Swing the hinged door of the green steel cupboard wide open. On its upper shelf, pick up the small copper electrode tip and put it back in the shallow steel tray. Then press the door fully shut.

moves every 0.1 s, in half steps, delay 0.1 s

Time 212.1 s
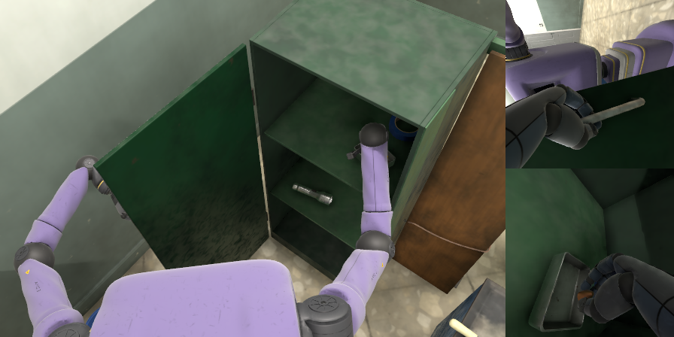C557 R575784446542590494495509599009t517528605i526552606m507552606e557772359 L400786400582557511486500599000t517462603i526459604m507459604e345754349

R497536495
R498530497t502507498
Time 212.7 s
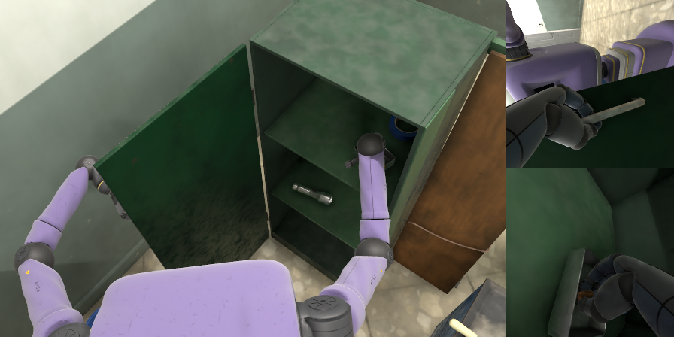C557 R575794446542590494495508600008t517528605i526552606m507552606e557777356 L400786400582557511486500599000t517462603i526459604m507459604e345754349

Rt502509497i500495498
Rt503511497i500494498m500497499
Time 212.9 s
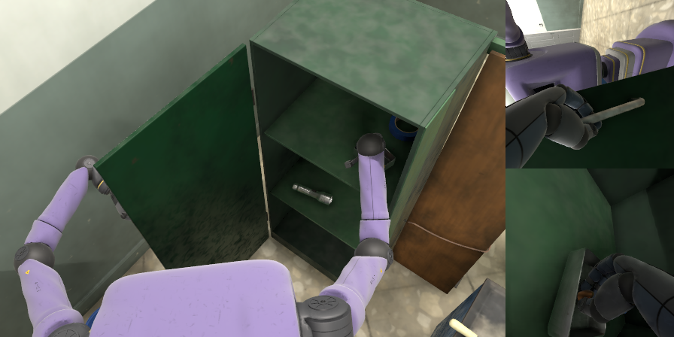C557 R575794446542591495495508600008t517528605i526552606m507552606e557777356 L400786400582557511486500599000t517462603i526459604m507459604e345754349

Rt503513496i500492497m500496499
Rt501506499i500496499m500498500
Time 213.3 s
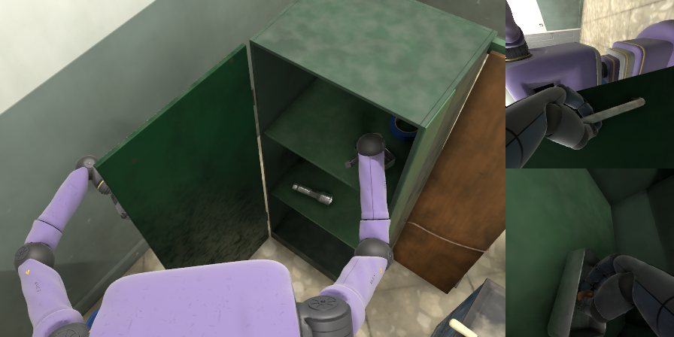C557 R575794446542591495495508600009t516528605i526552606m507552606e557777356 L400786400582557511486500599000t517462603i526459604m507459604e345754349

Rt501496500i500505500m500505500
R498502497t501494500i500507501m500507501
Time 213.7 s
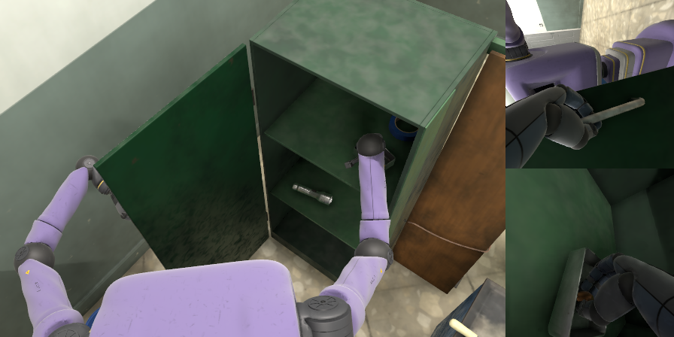C557 R575794446542591495495508600018t517522605i526555605m507555605e557777356 L400786400582557511486500599000t517462603i526459604m507459604e345754349

R498502497i500509502
Ri500509502
Ri500509502
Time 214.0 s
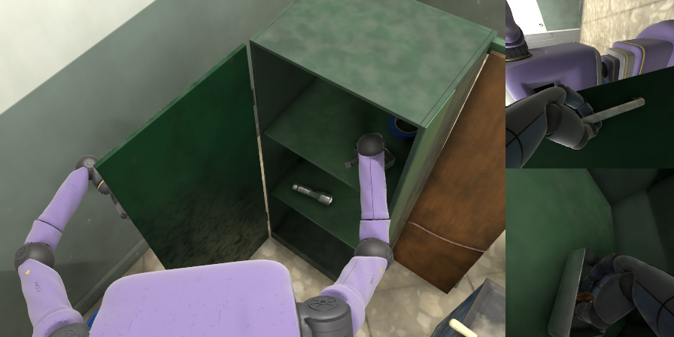C557 R575794446542591495495508600023t517520605i526558605m507558605e557777356 L400786400582557511486500599000t517462603i526459604m507459604e345754350

R498498497m500502501
R498486497i500509502
R497470495i500508502
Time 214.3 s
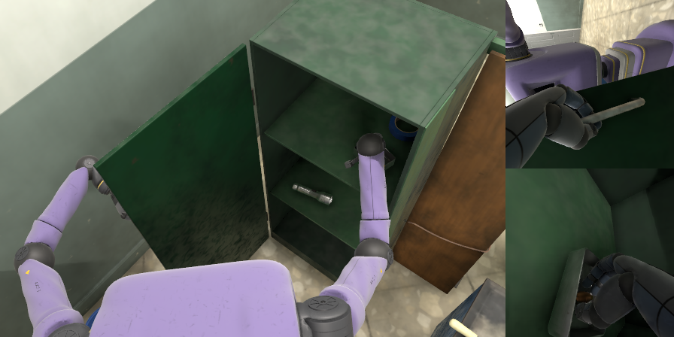C557 R575794446542591494495508600025t517520605i526561606m507561606e557777356 L400786400582557511486500599000t517462603i526459604m507459604e345754350

R499452494i500503501
R497438490i500498500
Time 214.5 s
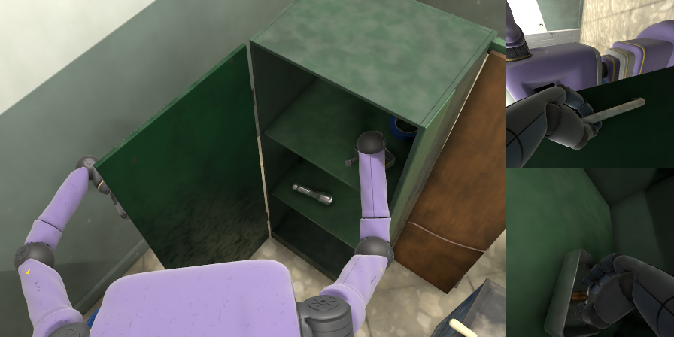C557 R575789446542591494495509599028t517520605i526563607m507563607e557775357 L400786400582557511486500599000t517462603i526459604m507459604e345754349

R492426486
R488426479i500498500
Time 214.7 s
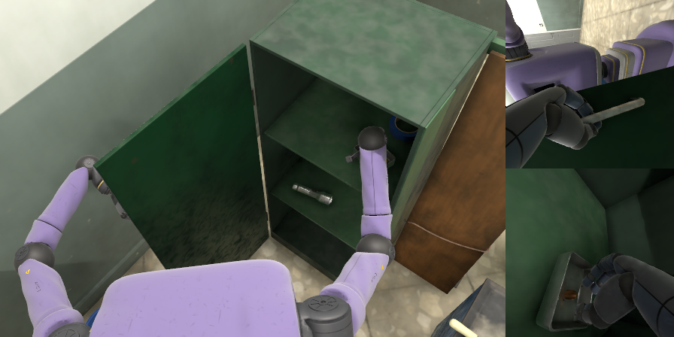C557 R574782445542590494495509599026t517520605i526561607m507561607e558773359 L400786400582557511486500599000t517462603i526459604m507459604e345754349

R486436476498500501500
R490458478
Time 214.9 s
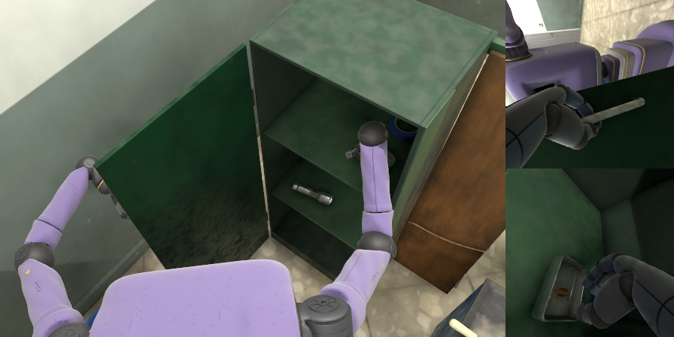C557 R573775442542591494495509599025t517520605i526561607m507561607e558771359 L400786400582557511486500599000t517462603i526459604m507459604e345754349

R496480489
R497492495
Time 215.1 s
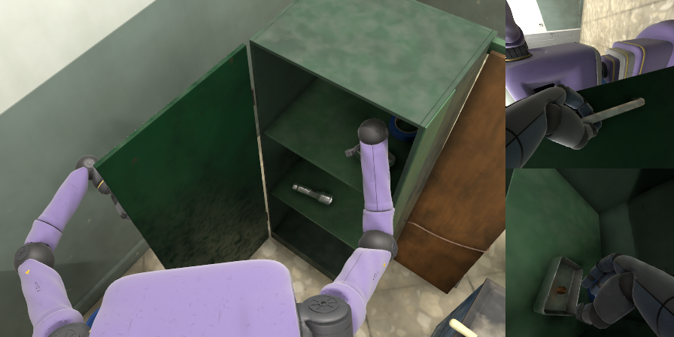C557 R573773441542591494495510599025t517520605i526561607m507561607e559771360 L400786400582557511486500599000t517462603i526459604m507459604e345754349

hold
hold
R494504494501500497500t500510500i500495500m500495500 L506496474500498500500
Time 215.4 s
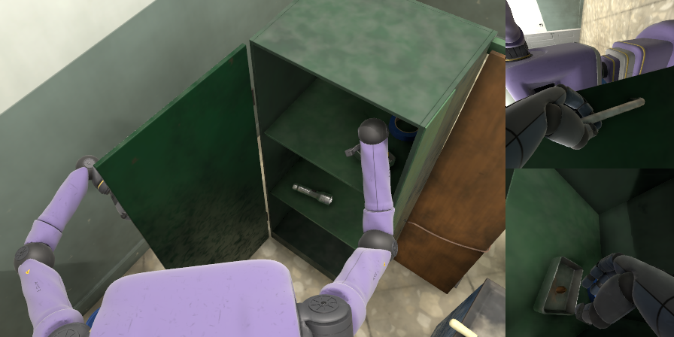C557 R573773441542591493495510599025t517520605i526561607m507561607e559771360 L400786400582557511487500599000t517462603i526459604m507459604e345754349

R491512489502500495500 L525496451500494500500e469504474
R486520476503500489500t500504500i500495500m500495500 L546498435500492500500e464508465
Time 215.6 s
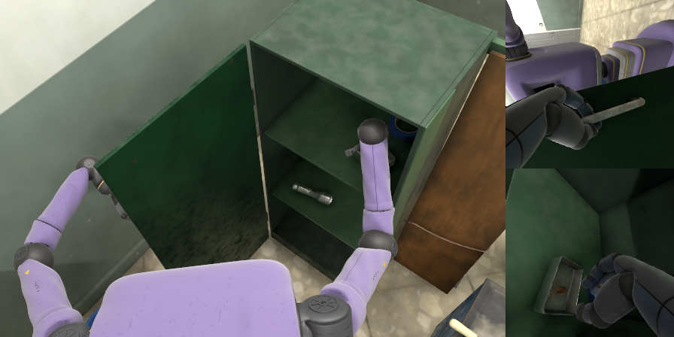C557 R572774441543590493495510599019t517524606i526558607m507558607e559772359 L402786398582556512486500599000t517462603i526460604m507460604e342755347

R480524465506500485500t500503500i500495500m500495500 L558498428501490497500e469512465
R473532451507498480500t500500499i500499500m500499500 L568498425501490497500e476514470
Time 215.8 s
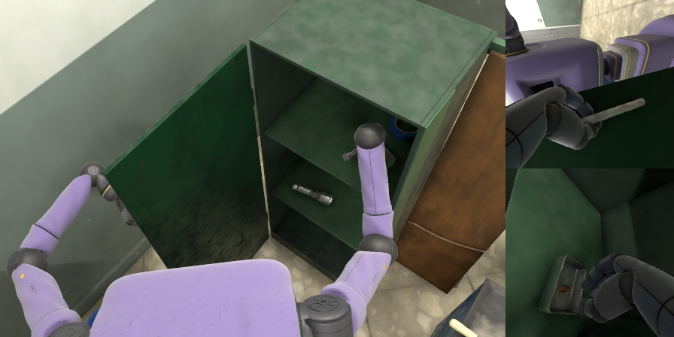C557 R571776439545589494495509599013t517528606i526556607m507556607e559774357 L407786394581557514483500599000t517462603i526460604m507460604e341755345

R468536440508498477500t501510497i500494498m500497499 L572498428501490497500e486514478
R463546427508498473500t500501500i500499500m500499500 L575498433501490497500e492516486
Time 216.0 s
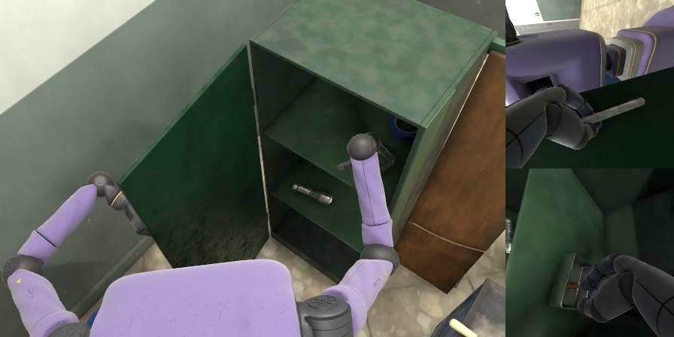C557 R568781433554584498495506600010t517528605i526554607m507554607e561782348 L417786386581555518479500598000t517462603i526460604m507460604e338757341

R462548420507496468500t501510497i500492497m500496499 L573498438500490496500e502516495
R464546424507496468500t502518492i500486493m500493497 L563498449501492497500e504512500
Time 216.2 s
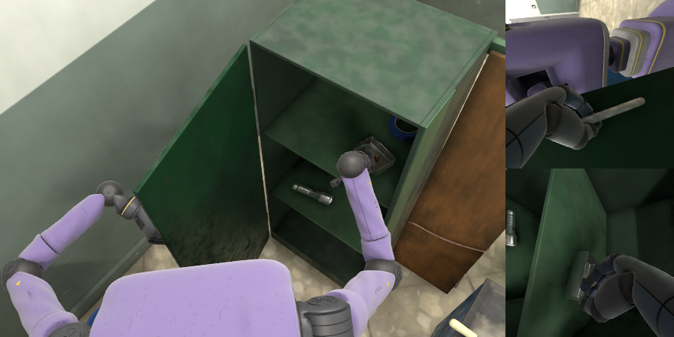C557 R565784427560580500495504600004t517532604i526552606m507552606e562785344 L424786381581555520476500597000t517462603i526460604m507460604e338758341

R467540429508494473500t500496501i500501500m500501500 L553498456499492498500e508510502
R470540430506494474500t500500501i500497499m500501500 L549498461499494498500e510510506
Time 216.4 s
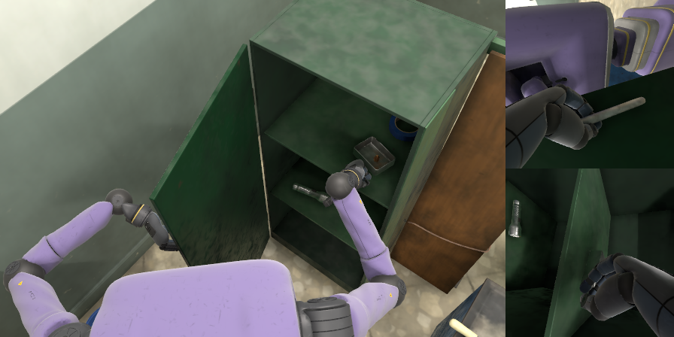C557 R561791418571570505493501600000t518539602i526547604m507547604e565791332 L433786376581554524472500596000t517462603i526460604m507460604e339760342

R472542426505492472500t499491503i500504502m500504502 L551498460501494497500e515510510
R470548418504490470500t499494502i500502502m500502502 L558498461501494497500e519510514
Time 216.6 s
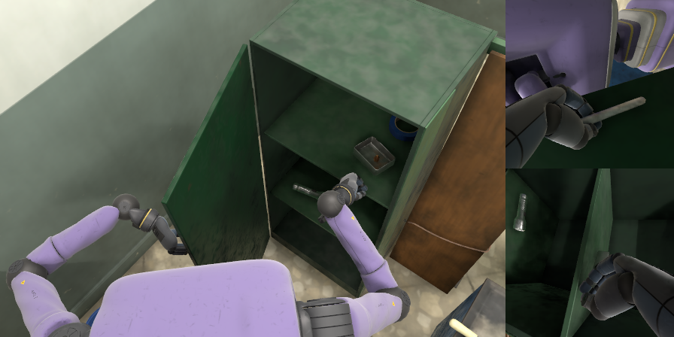C557 R558795411577563508490500599000t517535604i526549605m507549605e567793324 L439786374581553526469500595000t517462603i526460604m507460604e341761343

R469552407505486468500 L567498460501494497500e527508519
R470552402506484469500t500497501 L573498462501492497500
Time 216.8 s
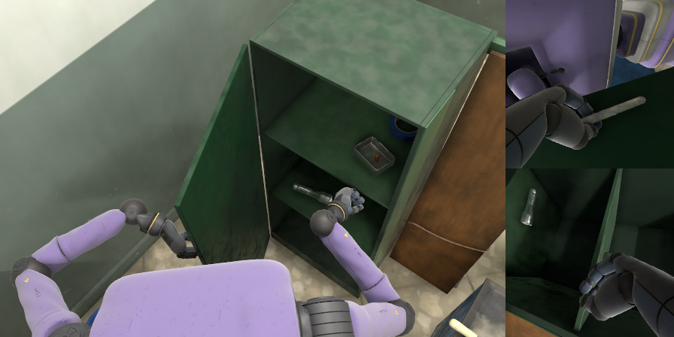C557 R556800404582556511486500599002t517532605i526550606m507550606e568793320 L444786372581552528467500595000t517462603i526460604m507460604e342761344

R474552400507480471500 L575498462502492499500
R474550400507476471500 L579498465500492500500
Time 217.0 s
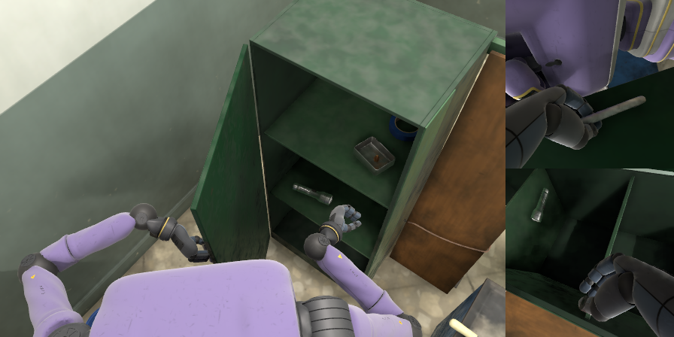C557 R552807392588543520478499598006t517530605i526551607m507551607e572792305 L454786369580551531464500593000t517462603i526460604m507460604e348762348

R476546399506474474500 L584498469499492498500e556500538
R478540400506474478500 L592498471501490497500e564494540
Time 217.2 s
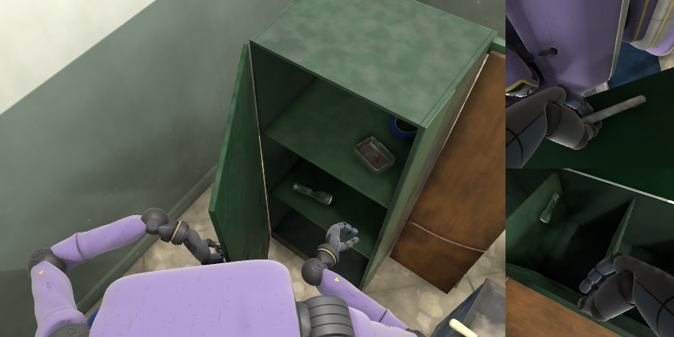C557 R550812381589534530469500595006t517529606i526551607m507551607e575788296 L463786367579551534461500592000t517462603i526460604m507460604e354762352

R481536405507474480500 L595498474501490497500e574490541
R482532414506476483500 L600498478501490497500e583488541
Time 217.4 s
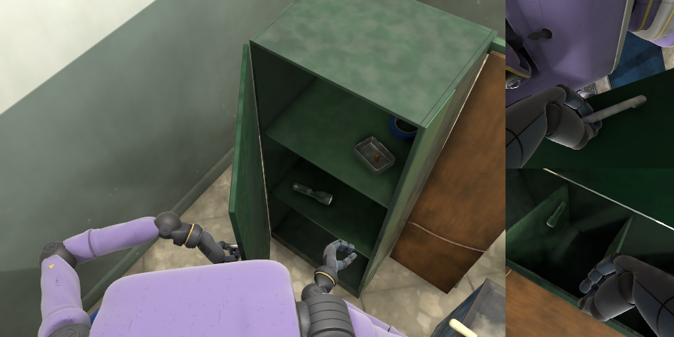C557 R548816374589528537462500592006t517529606i526551607m507551607e577786292 L470786366579550536458500591000t517462603i526460603m507460603e358762355

R484526426506478485500 L603498483501490497500e589486537
R487518441506482490500 L603498488501490497500e594484532
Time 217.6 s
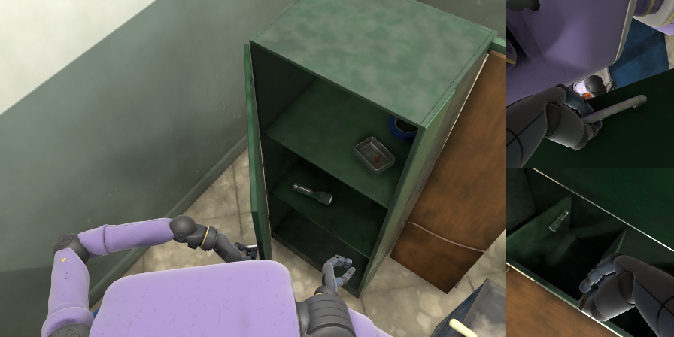C557 R545820363586520548451501587006t517529606i526551607m507551607e580781286 L484786366578549540454500589000t517462603i526460603m507460603e372760361

R492512454505486493500 L602498493503490496500i500519486
R494510464503490494500 L602496498503490496500m500508496
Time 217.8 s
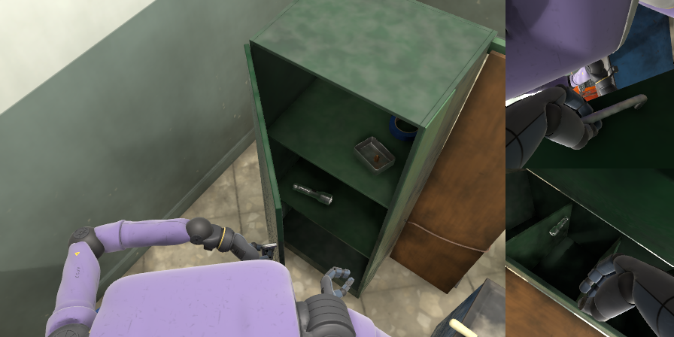C557 R544822357583516554445501584006t517529606i526551607m507551607e580779284 L494786367576548543451500587000t517462603i526460603m507460603e381758364

R494506473503492496500 L602496502501490497500t505471482
R496502484 L601496508501490497500
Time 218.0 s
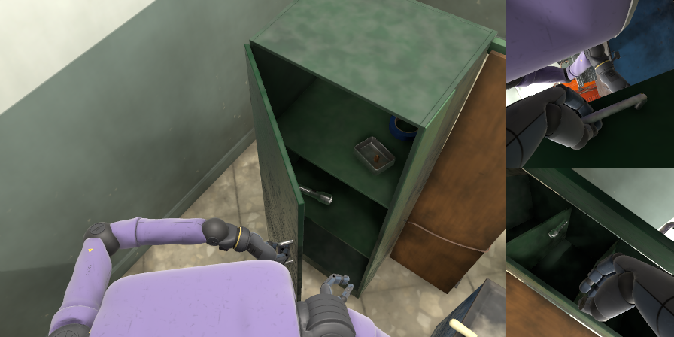C557 R544823354581514557443502582006t517529606i526551607m507551607e581778283 L505786368575547546448500585000t517462603i526461604m507461604e392758365

L598496511503490496500e599496493
L590496514501490497500
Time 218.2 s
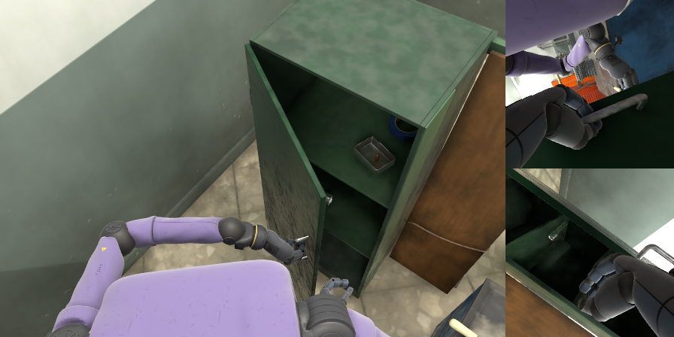C557 R544824353580514558442501581006t517529606i526551607m507551607e581778282 L515786371574546549445501583000t517462603i526461604m507461604e402758364

L578496512502492499500
L562496509502492499500
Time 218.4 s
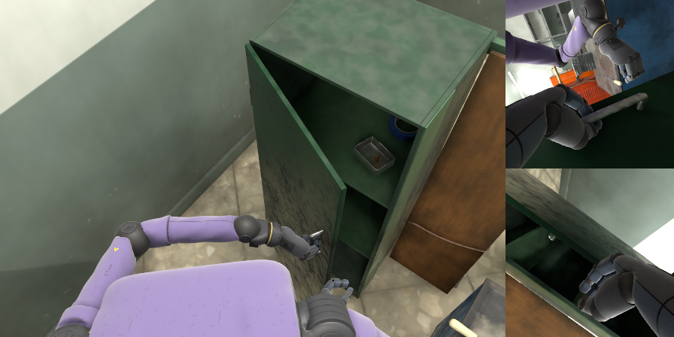C557 R544824353581514558442501581006t517529606i526551607m507551607e581778282 L524786375573545552442501581000t517462603i526461604m507461604e410758363

L546496504
L527496494t504470482
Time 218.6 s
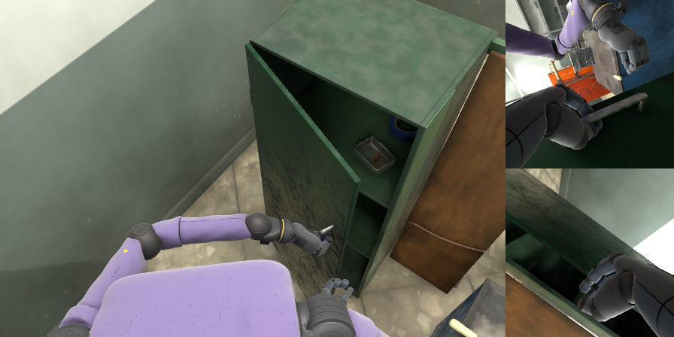C557 R544824353581514558442501581006t517529606i526551607m507551607e581778282 L530786377571545554440500580000t517462603i526461604m507461604e415758361

L512496489
hold
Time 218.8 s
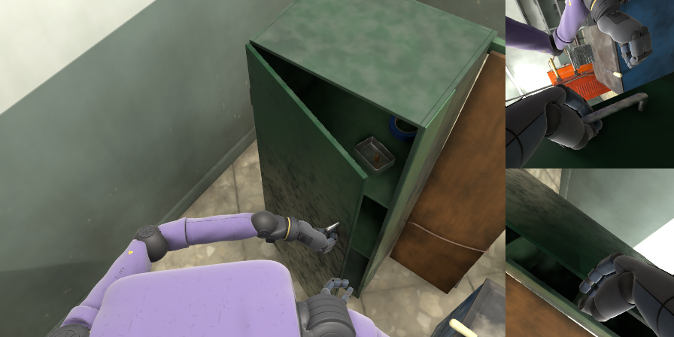C557 R544824353581514558442501581006t517529606i526551607m507551607e581778282 L532786378571545554439500580000t517462603i526461604m507461604e416758361

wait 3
R501498497
R502498499
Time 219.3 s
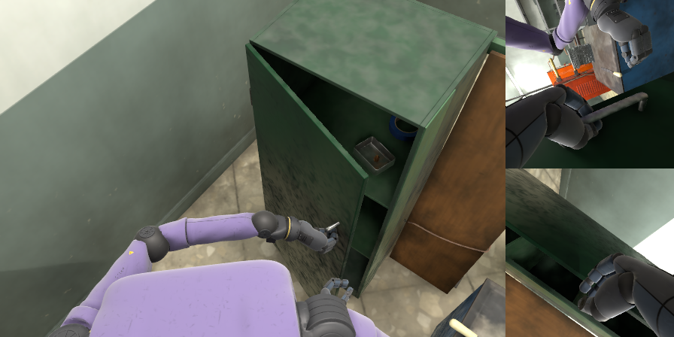C557 R544824353581514558442501581006t517529606i526551607m507551607e581778282 L532786378571545554439500580000t517462604i526461604m507461604e416758361

R502498499
hold
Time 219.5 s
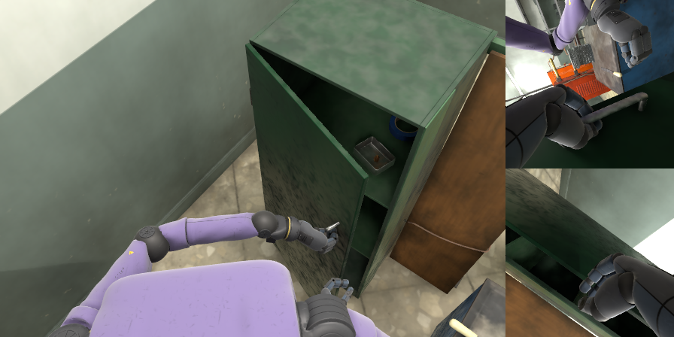C557 R544824353581514558442501581006t517529606i526551607m507551607e581778283 L532786378571545554439500580000t517462604i526461604m507461604e416758361

hold
L498496480t503476488i500514490m500506497
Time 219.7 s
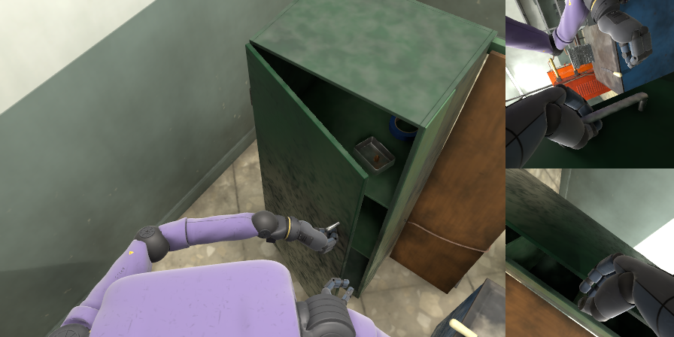C557 R544824353581514558442501581006t517529606i526551607m507551607e581778283 L532786378571545554439500580000t517462604i526461604m507461604e416758361

R497498499502500499500 L492496477t501492497i500505497m500502499
L487496473t500501500i500499500m500499500
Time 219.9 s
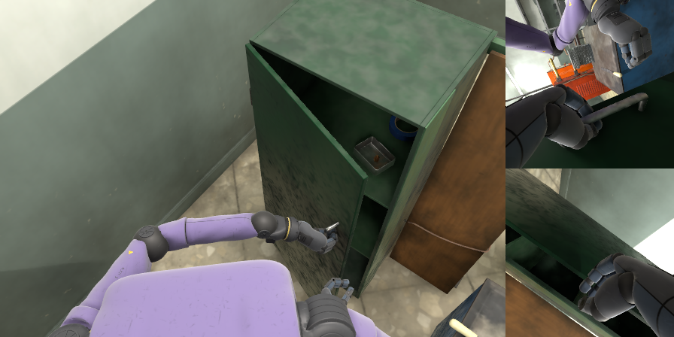C557 R544824353581513558442501581006t517529606i526551607m507551607e581778282 L531786377571545554439500579000t517464604i526461604m507461604e415758361

R497498499 L487496473t500502499i500497500m500497500e483506503
R496498500 L479496471t500502499i500495500m500495500e475518500
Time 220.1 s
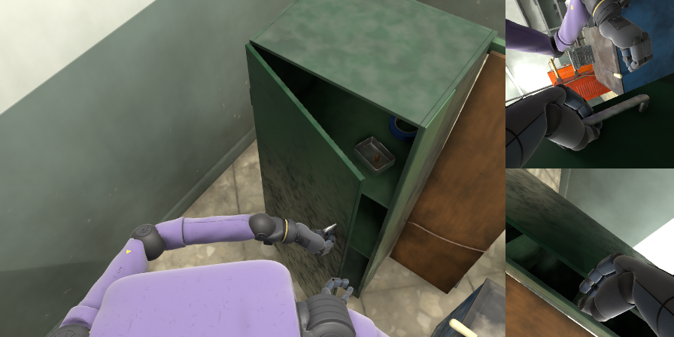C557 R544824353581513558442501581006t517529606i526551607m507551607e581778282 L529786375571545554440500580000t516468605i526460604m507460604e413758362

R491498508 L466494468t500515500i500480502m500485501
R472500527503496498500 L448488481t501526499i500474502m500474502
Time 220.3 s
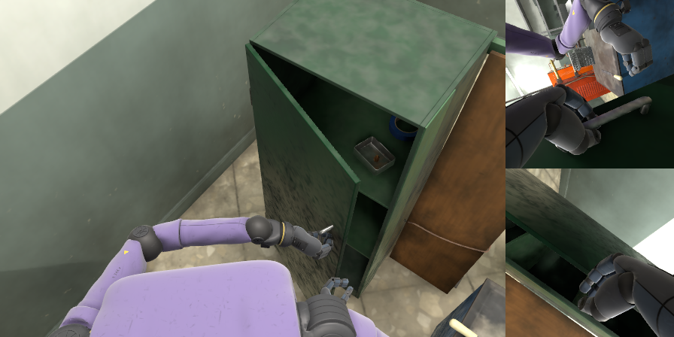C557 R543824354581513558442501581006t517529606i526551607m507551607e580779282 L527786373571545554440500580000t516473605i526456604m507456604e412760362

R454504549506492499500 L433482499t501528498i500475502m500478502
R447506557506492499500 L416478513500498500500t501516499i500483501m500483501
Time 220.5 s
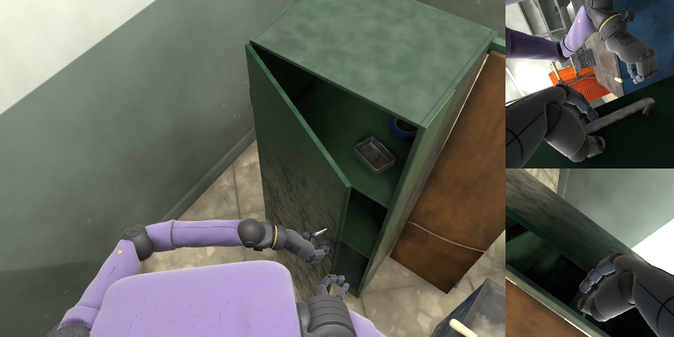C557 R538825359579511560440500580005t517529606i526550606m507550606e576784284 L519784372571545554440500580041t517492605i526436606m507436606e403760363

R451506555503494498500 L406476512t500502500
R459502557503496498500m500505501 L403478511t500495501
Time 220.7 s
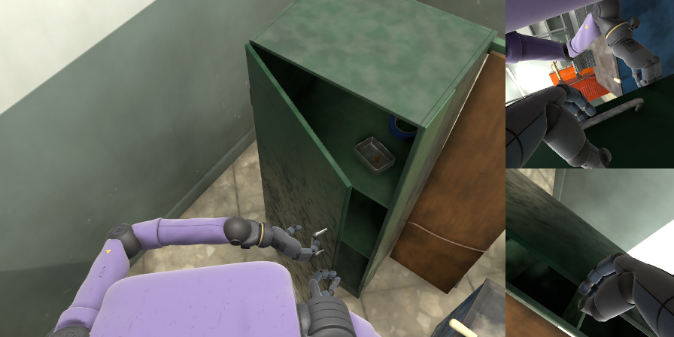C557 R534826363578510562438499579001t517529606i526546605m507546605e574787284 L512782373571545554439500579053t517498604i526430607m507430607e398760364

R470502544502496499500m500503501 L411480509
R501500531 L446486503
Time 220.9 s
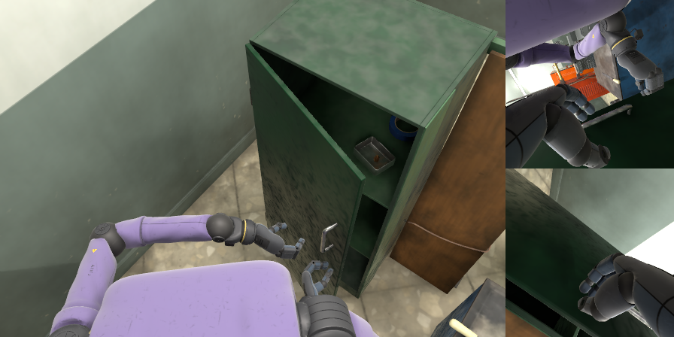C557 R530826370577509563437498577006t517529606i526551607m507551607e569793288 L499780375571545554439501579051t517494605i526428607m507428607e383758364

R530498525 L483494498
R542498522 Lt500499500
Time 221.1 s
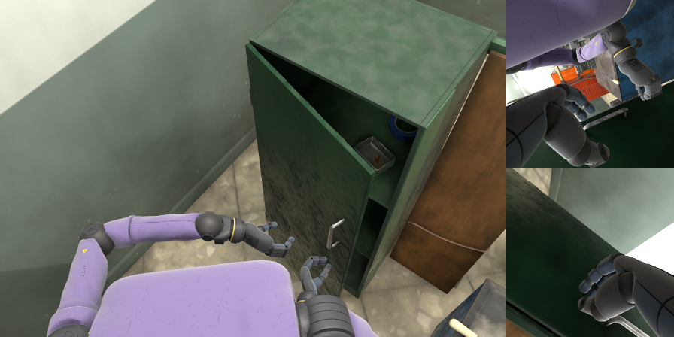C557 R532826373577509563436498577006t517529606i526551607m507551607e571792290 L497779375571545554439501579050t517493605i526428607m507428607e381757364

R539498520500498500500e530478520
R539496520e531476522
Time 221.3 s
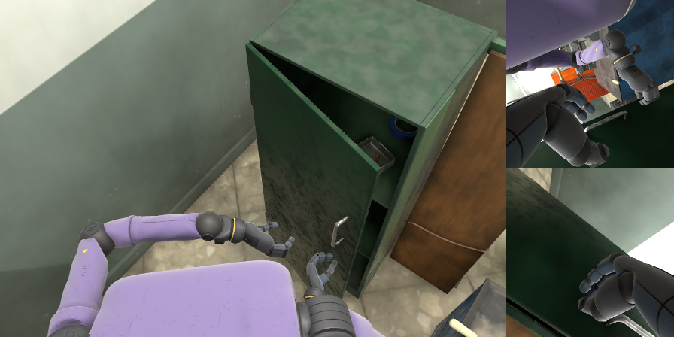C557 R537826375576509564436498577006t517529606i526551607m507551607e574789292 L497779375571545554439501579050t517493605i526428607m507428607e381758364

R543496524500498500500
R548498528500498500500
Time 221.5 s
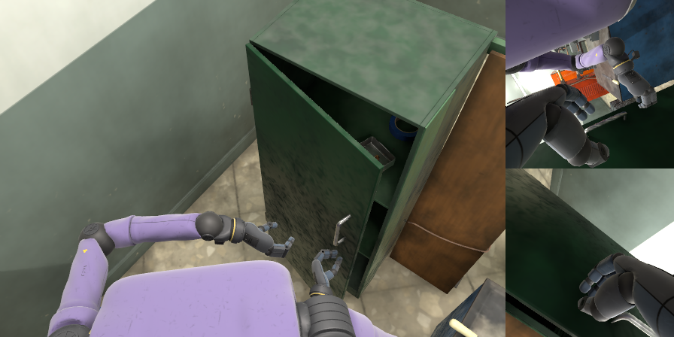C557 R540826377576509564436498577006t517529606i526551607m507551607e575788293 L497779375571545554439501579050t517493605i526428607m507428607e381758364

R551498533500496500500
R553498537 L496498497
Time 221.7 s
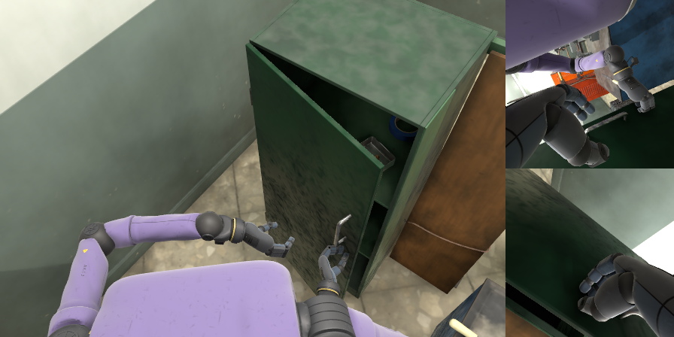C557 R545826381575509565435498576006t517530605i526551607m507551607e578785295 L497779375571545554439501579050t517493605i526428607m507428607e381758364

R555496540502498499500
R548496537
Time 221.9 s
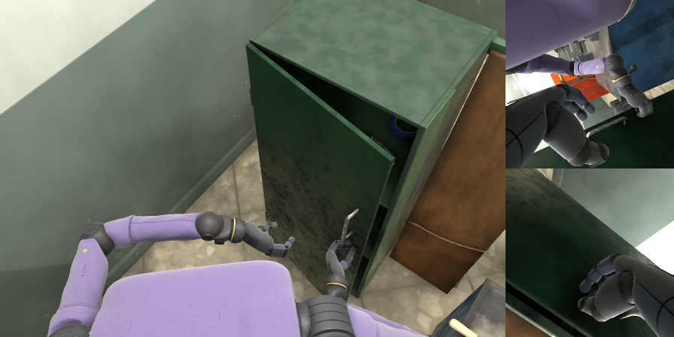C557 R551826385575509566434498575006t517529606i526551607m507551607e581782297 L497779375571545554439501579050t517493605i526428607m507428607e381758364

R545496535500498500500
R538498531500496500500
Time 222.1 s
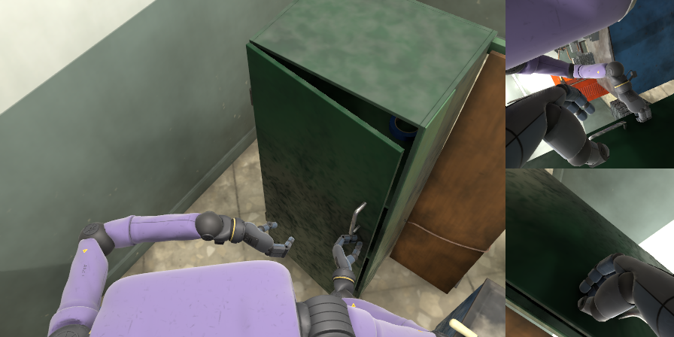C557 R557826390575508566434498575006t517529606i526551607m507551607e583780299 L497779375571545554439501579050t517493605i526428607m507428607e381758364

R533496530
R529496527500498500500
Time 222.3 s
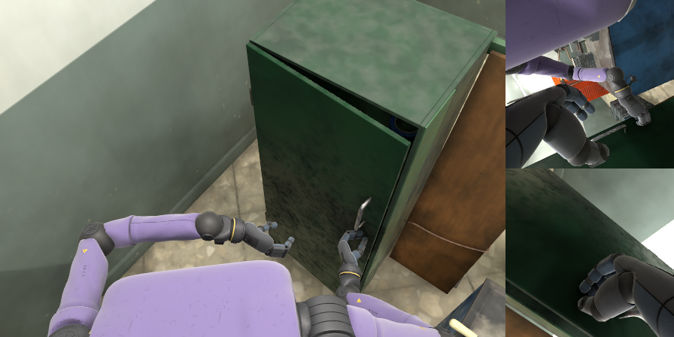C557 R561826393574508567433498574006t517529606i526551607m507551607e584778301 L497779375571545554439501579050t517493605i526428607m507428607e381758364

R526496527
R522498522500498500500
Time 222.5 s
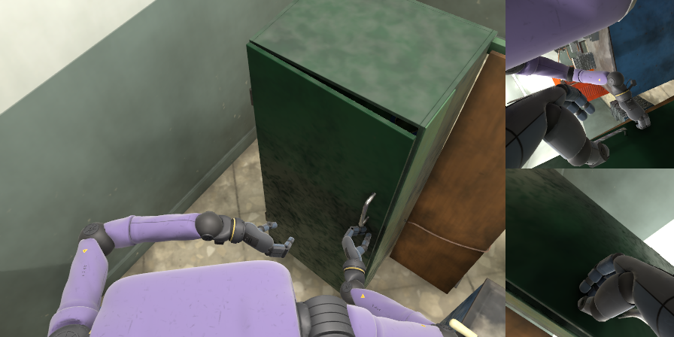C557 R565826397573509567432498574006t517529606i526551607m507551607e585776303 L497779375571545554439501579050t517493605i526428607m507428607e381758364

R518496520
R510496510
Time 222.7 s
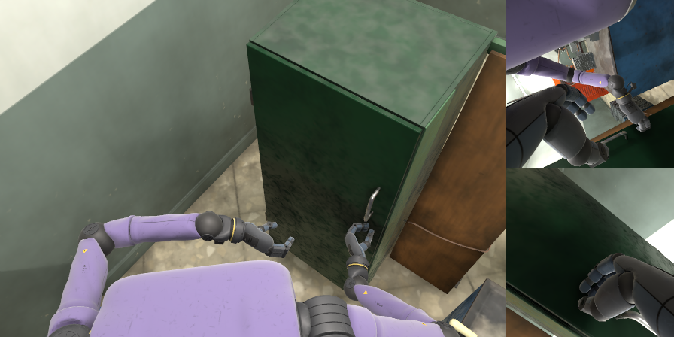C557 R567826399573509568432498573006t517529606i526551607m507551607e586776304 L497779375571545554439501579050t517493605i526428607m507428607e381758364

hold
hold
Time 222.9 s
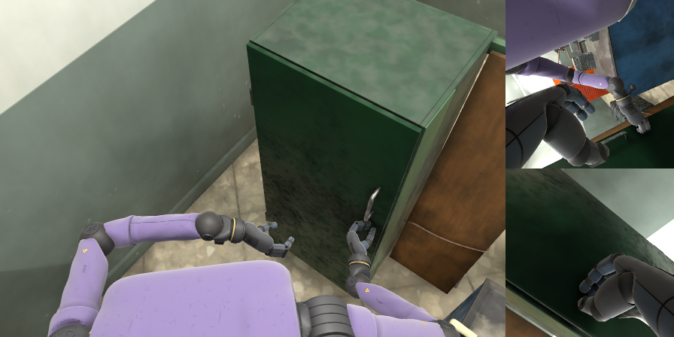C557 R567826400573509568432498573006t517529606i526551607m507551607e586776304 L497779375571545554439501579050t517493605i526428607m507428607e381758364

R472496467t500494500i500506500m500506500 Lt500505500i500494500m500494500
R447494438t500482500i500518500m500516500 Lt500517500i500482500m500482500
